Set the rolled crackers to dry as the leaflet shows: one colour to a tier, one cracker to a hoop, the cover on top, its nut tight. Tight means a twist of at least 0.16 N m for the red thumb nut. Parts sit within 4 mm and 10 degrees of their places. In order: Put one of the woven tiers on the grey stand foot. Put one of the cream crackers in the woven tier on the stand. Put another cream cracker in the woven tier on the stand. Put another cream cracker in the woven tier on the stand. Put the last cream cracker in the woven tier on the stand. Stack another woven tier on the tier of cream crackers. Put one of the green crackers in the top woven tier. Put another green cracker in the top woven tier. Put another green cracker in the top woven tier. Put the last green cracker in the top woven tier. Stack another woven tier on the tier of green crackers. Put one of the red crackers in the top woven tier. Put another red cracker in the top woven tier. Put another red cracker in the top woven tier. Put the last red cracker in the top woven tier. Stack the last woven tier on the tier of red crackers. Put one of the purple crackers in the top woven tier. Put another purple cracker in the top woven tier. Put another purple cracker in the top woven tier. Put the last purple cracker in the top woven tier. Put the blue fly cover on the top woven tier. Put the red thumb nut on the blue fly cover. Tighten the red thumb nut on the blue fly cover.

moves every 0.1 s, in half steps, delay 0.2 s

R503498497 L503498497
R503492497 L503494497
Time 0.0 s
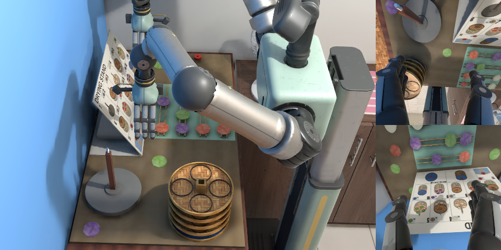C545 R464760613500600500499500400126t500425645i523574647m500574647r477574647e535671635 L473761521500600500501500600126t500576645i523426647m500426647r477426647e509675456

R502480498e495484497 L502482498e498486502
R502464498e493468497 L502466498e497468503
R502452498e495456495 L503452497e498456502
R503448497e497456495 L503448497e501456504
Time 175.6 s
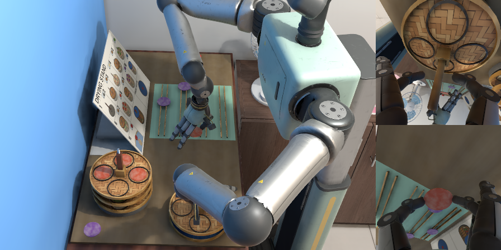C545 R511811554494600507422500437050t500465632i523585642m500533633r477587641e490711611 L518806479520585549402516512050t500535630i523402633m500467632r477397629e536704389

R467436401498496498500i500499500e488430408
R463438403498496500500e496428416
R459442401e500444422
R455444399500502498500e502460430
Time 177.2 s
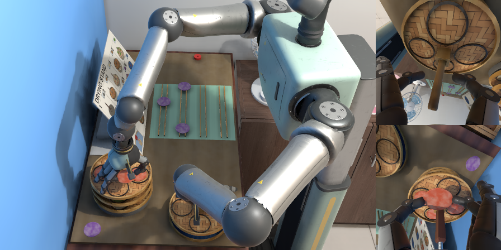C545 R457792484499600506409502459050t500465632i523582643m500533633r477587641e489689543 L518806479520585549402516512050t500535630i523402633m500467632r477397629e536704389

R490534504
hold
R500502504
R502498506500500502500
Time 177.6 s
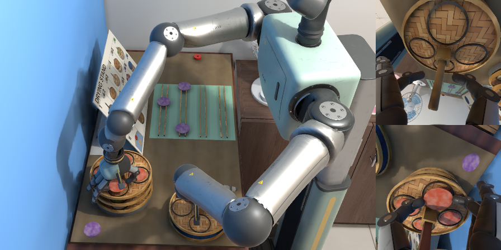C545 R451801483499600506408501460050t500465632i523582643m500533633r477587641e490699538 L518806479520585549402516511050t500535630i523402633m500467632r477397629e536704389

hold
hold
R504502502
R504504502
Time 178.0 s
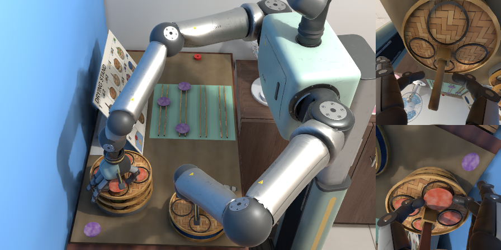C545 R451801484498600506408500460050t500465632i523582643m500533633r477587641e490699538 L518806479520585549402516512050t500535630i523402633m500467632r477397629e536704389

hold
R504502504t500503499m500496499r500503498
R504500504t500501500m500499500r500501499
Rt500500501m500500501r500501500
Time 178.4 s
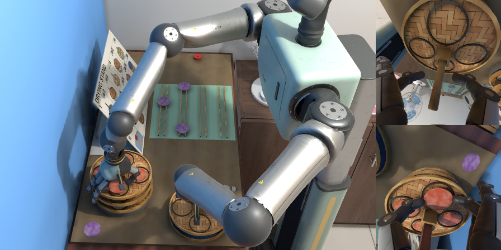C545 R452802484498600506408500460050t500465632i523582643m500533633r477587641e490699538 L518806479520585549402516512050t500535630i523402633m500467632r477397629e536704389

R502496502t500499501m500501501
R502494502m500499500
R502494502m500500501
R502492502t500497504i500501499m500502504
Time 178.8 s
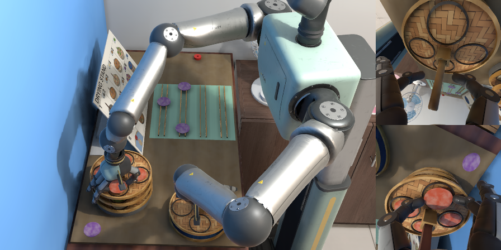C545 R452802484498600506408500460053t500464633i523582643m500535634r477586642e490699538 L518806479520585549402516512050t500535630i523402633m500467632r477397629e536704389

R504484498t500497505m500503506r500499501
R504474496t500497503i500506497m500502503r500504498
R502468494i500513493r500509493
R500468494r500510492
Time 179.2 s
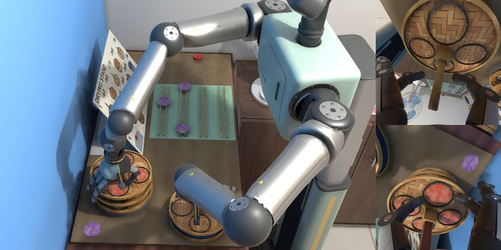C545 R452799483498600506408500460058t500461637i523583642m500537639r477587641e490698538 L518806479520585549402516512050t500535630i523402633m500467632r477397629e536704389

R502480496i500511493r500508494
Ri500509493m500501500
R502498504
Ri500503497r500504497
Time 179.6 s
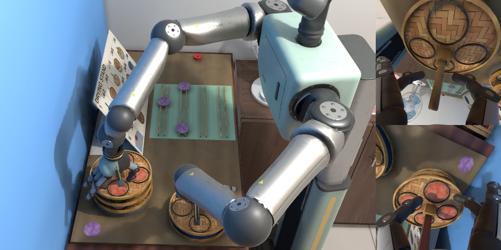C545 R452794481498600506408500460059t500460638i523597634m500537639r477594637e491696536 L518806479520585549402516512050t500535630i523402633m500467632r477397629e536704389

Ri500503497r500504497
Ri500504496r500504496
Ri500504496r500504496
R504498506
hold
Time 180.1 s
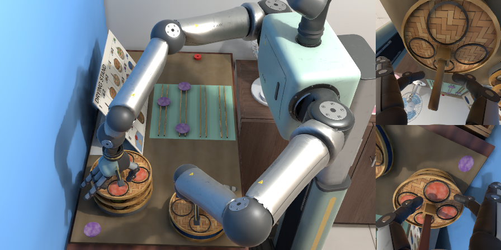C545 R451795481498600506408500460060t500461637i523599632m500538639r477598633e491696536 L518806479520585549402516512050t500535630i523402633m500467632r477397629e536704389

R502496506
hold
hold
R522494511500488500500t500501499i500503497m500499500r500505496 L502514502t500499499m500501499
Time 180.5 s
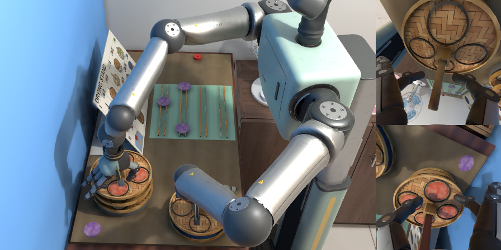C545 R452794482498600506408500460059t500461637i523599632m500538639r477598633e491695537 L518806479520585549402516512050t500535630i523402633m500467632r477397629e536704389

R545490521500476500500t500503499i500502498m500495499r500504497 L500530504t500498499m500502499
R565486536500464500500t500501498i500503497m500499498r500504496e484462556 L500536506t500499500m500502500
R579488552500452498500t500501500m500498500e484458566 L502530504t500497500i500497498m500504499r500503503
R590490570498442498500t500503499i500501499m500495499r500498502e484458580 L502524502i500495496m500502500r500500499
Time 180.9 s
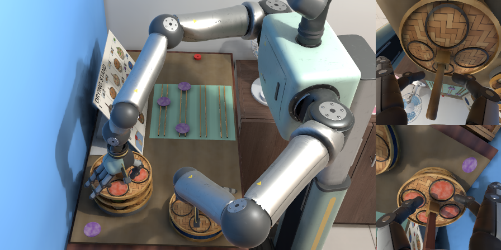C545 R456793484497600506412500452057t500462637i523599633m500537639r477600632e489693542 L518810479520585549402516512048t500534630i523402633m500468631r477397629e535706390

R590494582498438498500t500499500i500504496m500501499r500502499 L500516504t500495499m500505499
R583502592500436498500i500504496 L500508504t500492499m500505500r500499499
R571508598500436498500t500498500i500507494 L500502502t500491500m500506500
R557514607500436496500e500482588 L500502500t500490500m500508500
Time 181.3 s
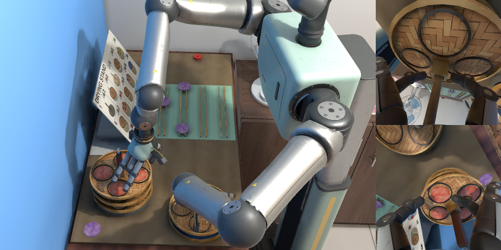C545 R474792497495600503439500421051t500464635i523597634m500533637r477601630e486683559 L518815479520585549402516512042t500531629i523399631m500471631r477400631e534709391

R547516615502436496500i500504496 Lt500491500m500505500
R543516623502436498500r500502498 L502500502t500496500m500505500
R539514621500436498500e513516622 Lt500504499m500503499
R535516621500436498500e522546641 Lt500503498i500502501m500507497r500501501
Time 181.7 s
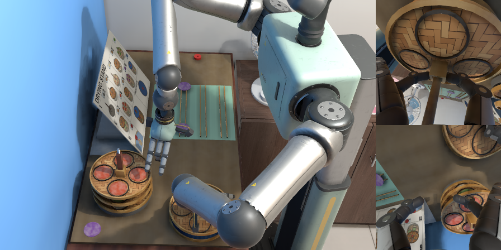C545 R487794520495600501483500401057t500462635i523603629m500536637r477601631e486679579 L517816479520585549402516512027t500522630i523399630m500478631r477399631e534709391

R531520625500436498500e536568651 Lt500502498i500505504m500506497r500504504
R525520623502436498500e554570649 L500494502t500497499i500507505m500506498r500506505
R519520624502434498500e574556642 L500488502t500496499i500504503r500506505
R515520622502434500500e592550634 L502480500i500502501r500505504
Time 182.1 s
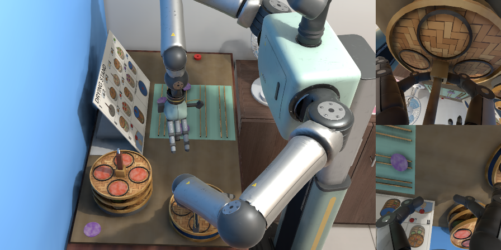C545 R494798546496600499531500405057t500462635i523602629m500536637r477601631e491687609 L518816479520585549402516511026t500525629i523403634m500481630r477401632e534709391

R513518620502436500500e603540619 L502474500
R513520624502434500500e613536603 L502470500i500499499
R511522622502434500500e616536589 L502468502r500502501
R509524624502434500500 L502460502m500505498
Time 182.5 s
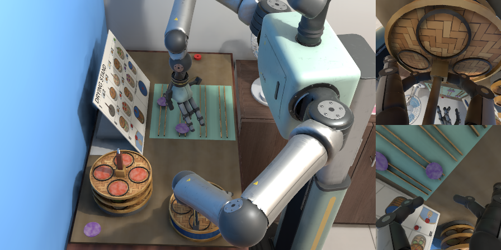C545 R497802572498600498572500430057t500462635i523602629m500536637r477601631e511698639 L518813479520585549402516511025t500524629i523412640m500481630r477407637e535707391

R509524626502434500500 L502454500
R509528622502434502500 L502450500r500503502
R511530620504434502500 L502448500r500504503
R511530618504434502500 L502448500
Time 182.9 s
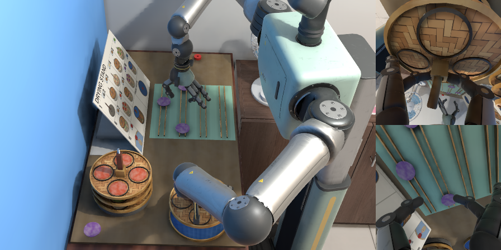C545 R499808599500600498596500472057t500462635i523602629m500536637r477601631e538705655 L518804480520585549402516511025t500524629i523413641m500481630r477409639e537703389

R509530614502436500500 L500448498r500501501
R505532604502440500500 L500448498r500498498e508470500
R502532584502450502500 L502450500e508468498
R502532560502460502500 L502458500
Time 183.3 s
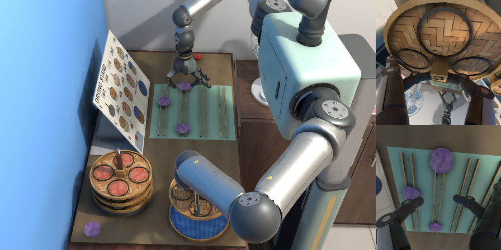C545 R501815625500600499598500520057t500462635i523602629m500536637r477601631e556708660 L517793480520585549402516511025t500524629i523413641m500481630r477412641e539698387

R503528536502472502500 L502466498500498500500
R502516516502486502500 L496470498500492500500
L484468502500482500500
L466462509500468500500
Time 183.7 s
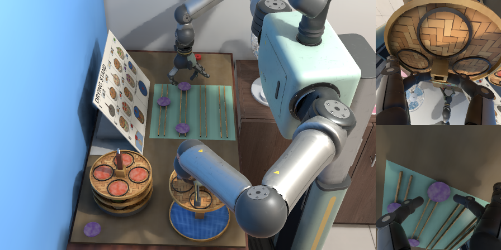C545 R501822639500600499587501549057t500462635i523602629m500536637r477601631e559709661 L517784480519585549402516511025t500524629i523413641m500481630r477415642e542692386

R502496498500500500500 L448454517500458500500
L427446526500446500500
L413444532500436500500e482476514
L409444534500434500500e471472527
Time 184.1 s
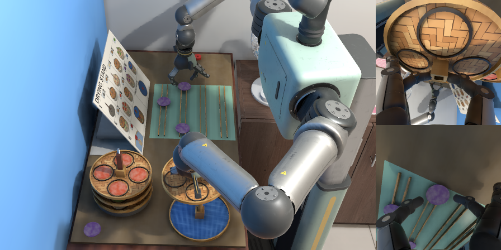C545 R502823640500600500587500550057t500462635i523602629m500536637r477601631e559709661 L510776482508585552402516489025t500524629i523413641m500481630r477415642e544690385

L407446537500432502500e461470535
L405460539502432502500e449474547
L399476537502432502500
L397496531500432500500
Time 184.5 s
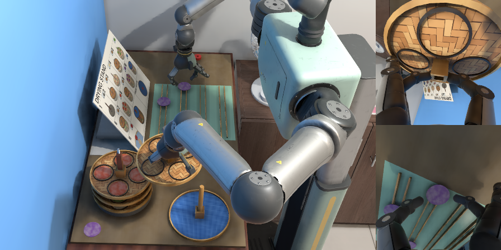C545 R502823640500600500587500550057t500462635i523602629m500536637r477601631e559709661 L489765490483586549419516444025t500524629i523413641m500481630r477415642e537685391

L397510525500434500500
L407516521500440502500
R502498498 L424516514500452502500e450500573
L444514509500464502500
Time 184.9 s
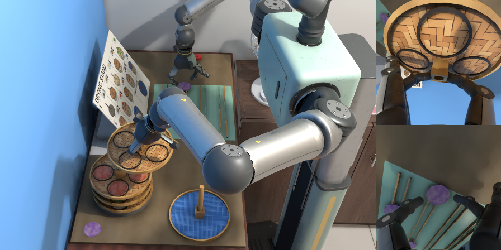C545 R502823640500600500587500550057t500462635i523602629m500536637r477601631e559708661 L466763497462585535456517412025t500524629i523413642m500481630r477415642e523682406

L464514503498476502500
L484510500
L498502498500496500500
hold
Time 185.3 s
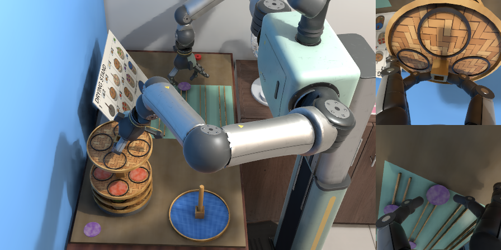C545 R502823640500600500587500550057t500462635i523602629m500536637r477601631e559709661 L452766500453585523482516403025t500524629i523413642m500481630r477415642e515683418

hold
hold
hold
R502498496 L504498496
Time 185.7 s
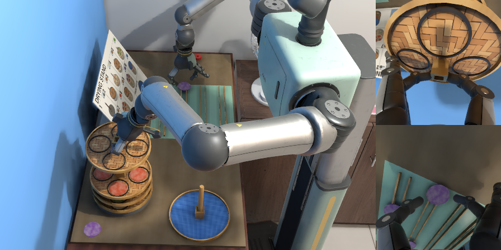C545 R502823640500600500587500550057t500462635i523602629m500536637r477601631e559709661 L451767500452585522484516403025t500524629i523413642m500481630r477415642e515683419

R502498494
L504498496
hold
hold
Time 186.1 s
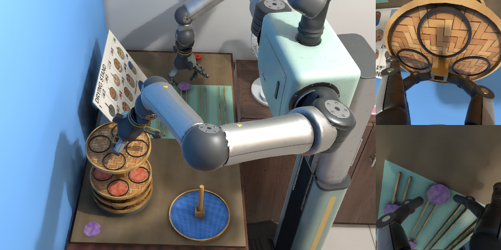C545 R501823639500600500587500550057t500462635i523602629m500536637r477601631e559709661 L451767500453585522484516403025t500524629i523413642m500481630r477415642e515683418

hold
L502498498496498500500
L502498496490496498500
L502500496492496498500
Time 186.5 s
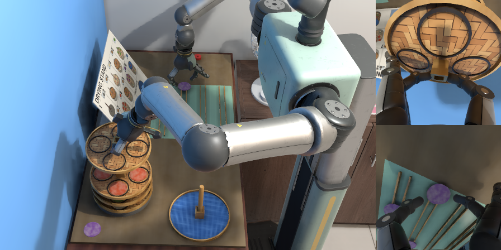C545 R501823639500600500587500550057t500462635i523602629m500536637r477601631e559709661 L451767499453585522484516403025t500524629i523413642m500481630r477415642e515683418

L502504498
L504508498
L504508498
L504508498
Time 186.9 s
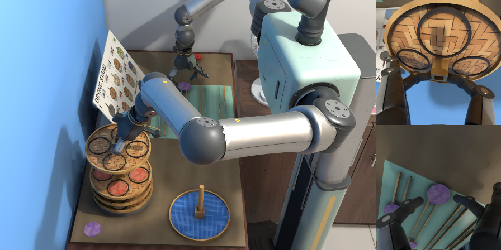C545 R501823639500600499587500550057t500462635i523602629m500536637r477601631e559709661 L451768499453587517486512402025t500524629i523413642m500481630r477415642e513682422

L502508500
L502508500
L502508498
L502510498
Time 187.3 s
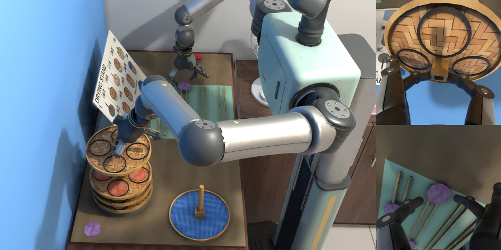C545 R501823639500600500587500550057t500462635i523602629m500536637r477601631e559709661 L451770499453587517486512402025t500524629i523413642m500481630r477415642e513683422

L504510496
L504510498
L504510498
L504510500
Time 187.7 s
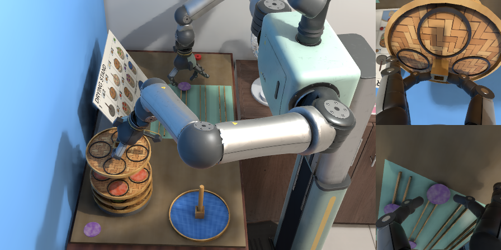C545 R501823639500600500587500550057t500462635i523602629m500536637r477601631e559709661 L451773499453587517486512402025t500524629i523413642m500481630r477415642e513685422

L504510500
L502506500
hold
hold
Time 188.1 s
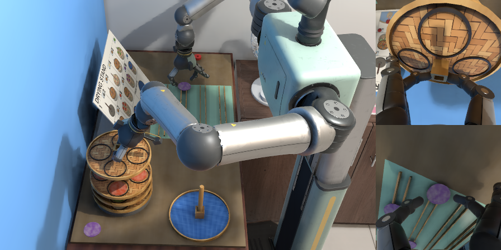C545 R501823639500600500587500550057t500462635i523602629m500536637r477601631e559709661 L451775499453587517486512402025t500524629i523413642m500481630r477415642e512687422

R504512496 L502526498
R506522496 L502554498e490530508
R506522496 L502566500e488534512
R504514496 L500556500
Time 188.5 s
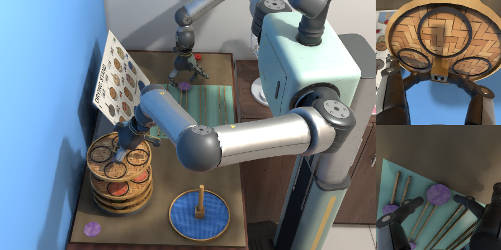C545 R502825639500600500587500550057t500462635i523602629m500536637r477601631e558709660 L451779499453587517486512402025t500524629i523413642m500481630r477415642e512688422

R504508498 L502540500
R504504498t500502497m500498498r500502498 L504518500
R504502498t500502499i500500501m500498500 L504504498
R502504498t500504499i500497503m500495499r500499501 L504504498t500498500i500496498m500504499r500495497
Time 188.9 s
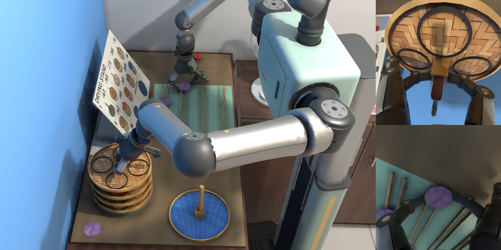C545 R502828639500600500587500550057t500462635i523602629m500536637r477601631e556708660 L451790499453587517486512402025t500524629i523413642m500481630r477415642e510695424

Rt500502497i500500501m500498496r500502498 L504502498498500500500t500499500i500499499m500501500r500498499
Rt500502498m500501500 Lt500501500i500501500m500499500r500501500
Rt500501501i500499501m500497500r500501499 Li500502501r500502501
R502498500t500502502i500495504m500494501r500497502 Lt500501500i500503502m500499500
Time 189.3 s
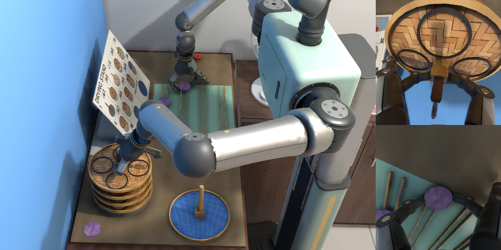C545 R502829638500600500587500550052t500464633i523602630m500534634r477600631e555708660 L451790499453587516486511402026t500524629i523412641m500481630r477413641e510695424

Rt500502501i500494505m500492498r500495504 Lt500501500i500502501m500499500
Rt500503499i500494505m500494498r500495504 Lt500504500i500500501m500496500r500497499
Ri500494505r500498502 Lt500505501m500495500
Rr500499501 Lt500504500i500497498r500497498
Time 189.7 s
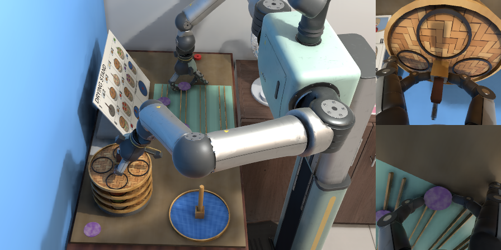C545 R502829639500600500587500550051t500464634i523597634m500533635r477594637e555709660 L451791499453587516486511402029t500526629i523416642m500479631r477415642e510695424

Lt500501500i500490493r500493495
Lt500499500i500487491r500488491
Li500488491m500499500r500489492
Li500492493m500499500r500494495
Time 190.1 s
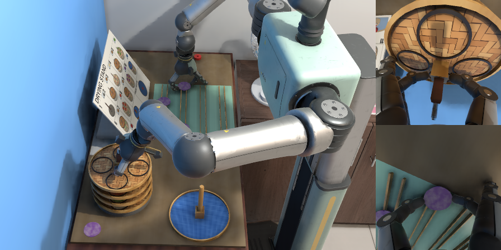C545 R502829639500600500587500550051t500464633i523593638m500533635r477592638e555708660 L451791499453587516486511402037t500529629i523409639m500475631r477411640e510695424

L504498498t500504500i500496496m500495500r500496497
L504496496t500501500m500498500r500494495
L506492496t500504500i500496496m500496500
L510488496t500501500m500499500
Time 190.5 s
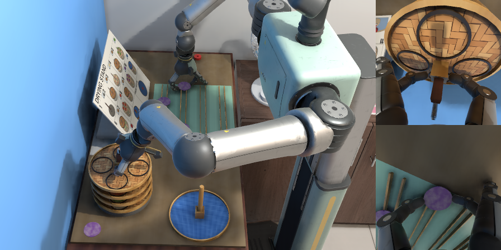C545 R502829639500600500587500550051t500464633i523592638m500533635r477592638e555708660 L451791499453587516486511402040t500529629i523402634m500472631r477402633e510695424

L520480493500508498500t500504501m500496501r500498498
R502496498 L528472487500520494500t500507505m500494505
R500486488 L535462475498534492500t500506505m500494506
R497472474 L541456463494546488500i500496497m500496504r500498498
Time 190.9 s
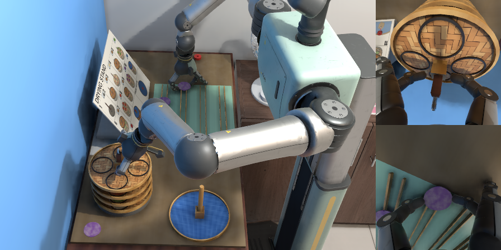C545 R502829639500600500587500550051t500464633i523592638m500533635r477592638e555708660 L454788498454587518482511402045t500532629i523403634m500469631r477398630e511694422

R491460452500502500500 L540454443492554486500e541456449
R484452432 L536462427490560486500
R478448413498502500500 L522482417488564486500i500496496
R471444399498502498500 L506506412486564486500
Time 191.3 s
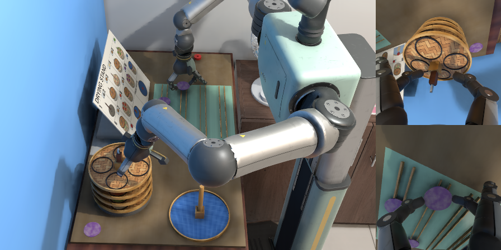C545 R500823631500600499587501549051t500464633i523592638m500533635r477592638e555708660 L462779489470592527450509414056t500537634i523401632m500464636r477399631e518686411

R467444395498502498500 L490526416486562488500t500501500i500496497
R465446397 L478542423484560490500i500497498e479494531
R467444395498504498500 L472554433482562492500i500497497e463502551
R469444397 L467560445482562496500e454520563
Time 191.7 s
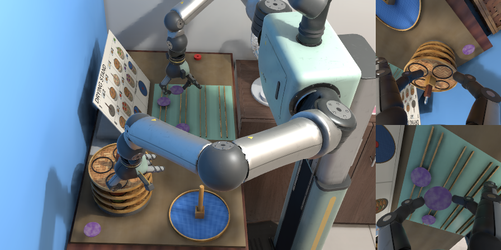C545 R494811610500600498588501548051t500464633i523592638m500533635r477592638e543707657 L462782471491596526417507445056t500538634i523399631m500464636r477399631e523683406

R467442393498502500500 L459568457482564498500i500498498e450544567
R465440391498502500500 L453570471482566500500e446564579
R463444393498504498500 L448572485482564504500e450574587
R461448395e412458422 L444572498480564507500e455580599
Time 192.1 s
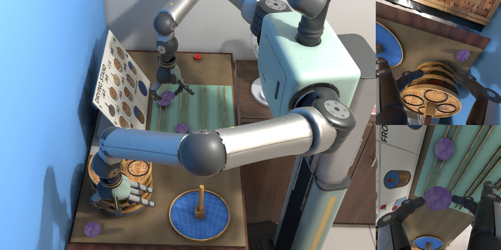C545 R486799588501600497589501546051t500464633i523592638m500533635r477592638e524703649 L454796460504599515401506488057t500538635i523400631m500464636r477399631e514687418

R459454393498502498500e414444410 L442572508480566509500e463584607
R457462395498502500500e423452406 L444566512482564510500e477584605
R455470391498502500500 L448564513484560512500e489586598
R457478389498502500500 L454562513488556512500e500582590
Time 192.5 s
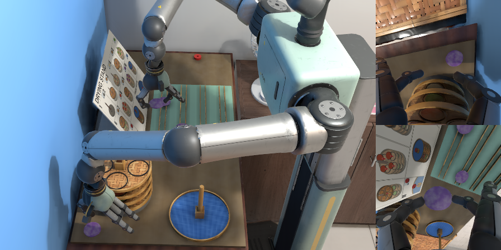C545 R476789565502600496590500544051t500464633i523592638m500533635r477592638e505694633 L441811460504600500407504535057t500538635i523399630m500464636r477399631e505703438

R455488385498504500500 L470552513490544512500e502566564
R451494385498504500500 L482536508492532510500e507546540
R453502385498502500500 L496520502496518506500e505526520
R457510391498502500500
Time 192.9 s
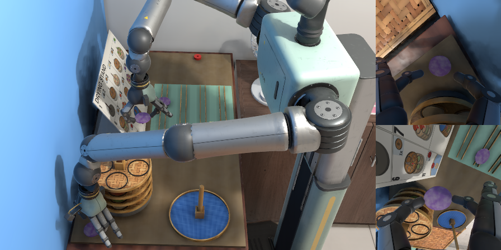C545 R466785541502600495591500542051t500464633i523592638m500533635r477592638e492689611 L432824463495600492426502567057t500538635i523399630m500464636r477399631e504718455

R461518403
R468522421
R477524449
R485522470498500502500
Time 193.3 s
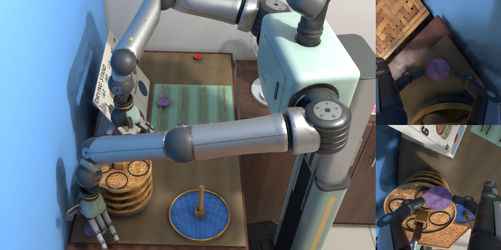C545 R456788518503600495591499541051t500464633i523592638m500533635r477592638e484691588 L431826462493599491429501571057t500538635i523399630m500464636r477399631e504721457

R496514488
hold
hold
hold
